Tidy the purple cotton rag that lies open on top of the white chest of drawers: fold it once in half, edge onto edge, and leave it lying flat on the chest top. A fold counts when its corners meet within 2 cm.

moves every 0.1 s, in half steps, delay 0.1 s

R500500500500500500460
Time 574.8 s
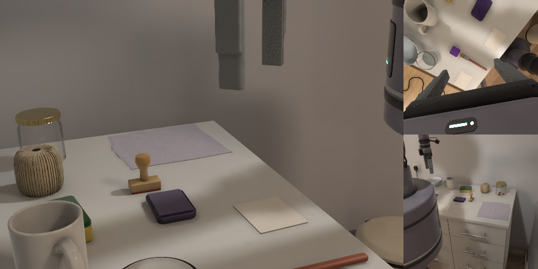C519 R513532387500600500545500590110e562413424

R498502510500498500460
R492504525500494500460
R484506550500490500460
R475510577500486500460
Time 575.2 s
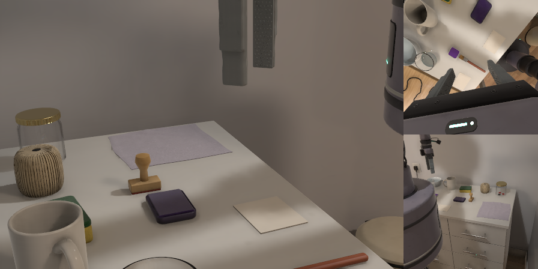C519 R512533391500600500541500591069e561412426

R469512595500482500460
R466514603500478500500
R465516606503478500500
R465516606503478500500
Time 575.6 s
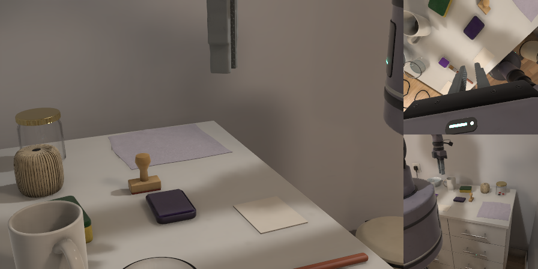C519 R505536412500600499528501596022e556411436

R467518608503478500500
R467518608501478502500
R465516606501478502500
R464516607503478500500
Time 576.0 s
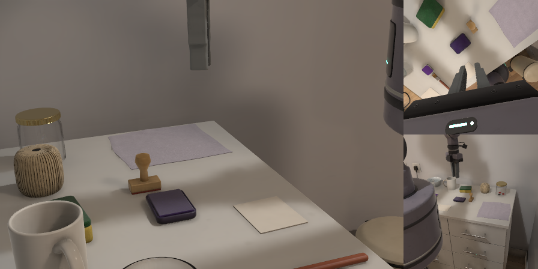C519 R497539435500600499511501599022e550412448

R464518607503478500500
R465520606503478500500
R467520608501478502500
R464520607501478502500
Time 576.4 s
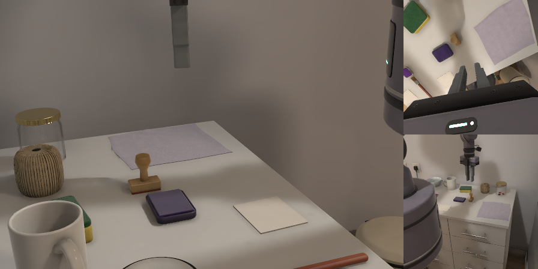C519 R490543459501600499493501600022e545417460

R464522607504478502500
R465524606504478502500
R465526606501478502500
R465526606501478502500
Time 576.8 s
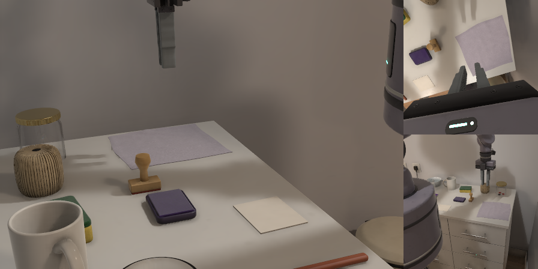C519 R482548482501600499477501597022e540424473

R465530606503480500500
R466534603504482502500
R468538591503488503500
R476538574
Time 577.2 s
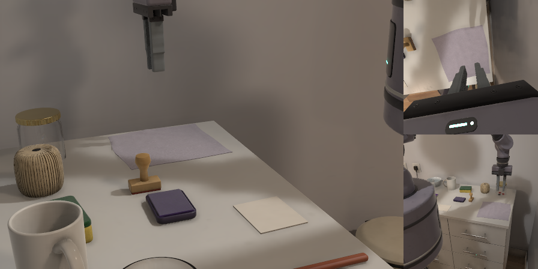C519 R475555505501600499462501593022e536437486

R482534551
R490528526
R495518509
R497508503
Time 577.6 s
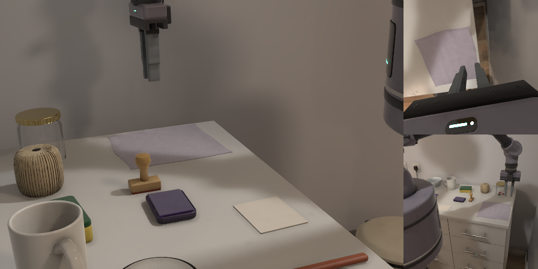C519 R472562515500600500462501592022e534449493

hold
hold
hold
R500512500
R498530501
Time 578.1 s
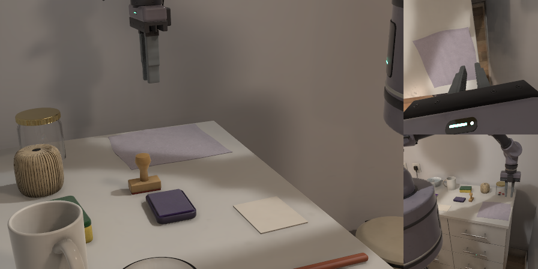C519 R472563515500600500462500592022e534450493

R497554503
R500574503
R500578503
R500572503
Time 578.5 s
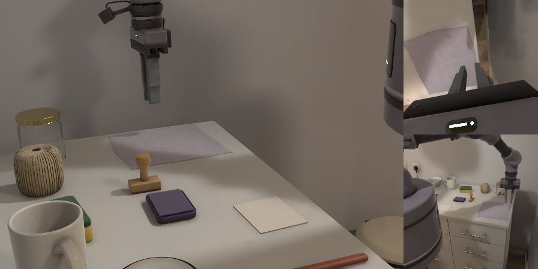C519 R472576515501600500462500592022e533459494

R498552501
R498532501
R498514501
hold
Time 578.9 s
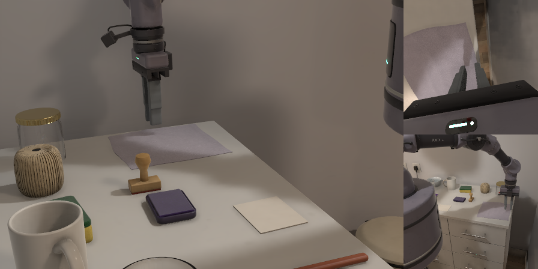C519 R472586516500600500462500592022e532471494

hold
hold
R500508500
R500518500
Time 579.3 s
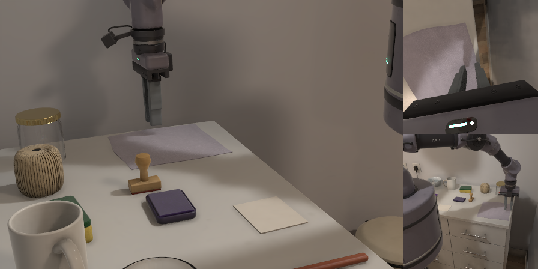C519 R471586516500600500462500592022e532471494

R500522500
R500520500
R500512500
R500504500
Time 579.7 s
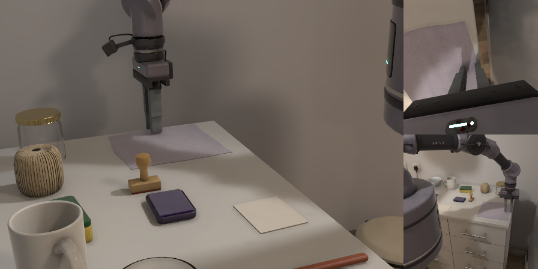C519 R471590516500600500462500592022e533476494

hold
R500502500
R500504500
hold
hold
hold
R500504500
hold
hold
R500506500
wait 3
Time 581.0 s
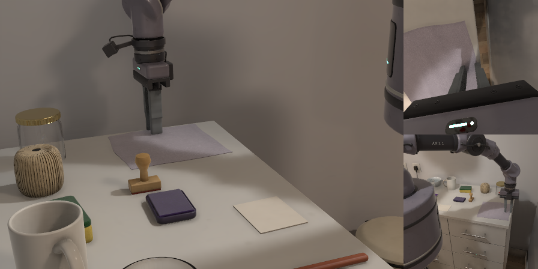C519 R471591516500600500462500592022e533476494

R500506500500500500494
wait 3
R502506499499500498495
hold
R500506500500500500497
